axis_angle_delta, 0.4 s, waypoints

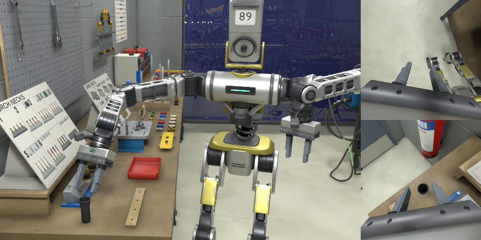R 654 -383 116, 56 -10 -82, -18 -98 -1, 54. L 375 223 183, 0 0 -100, -46 -89 0, 47. Base. Camera 1493 156 618, -92 -27 -29, -28 96 1

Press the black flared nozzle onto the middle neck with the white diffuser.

right position: 0.2 -0.3 -1.2; rotation: -0.18 -0.07 -0.98 2.5
left position: 0.0 0.0 0.0
base: 0.0 0.0 0.0
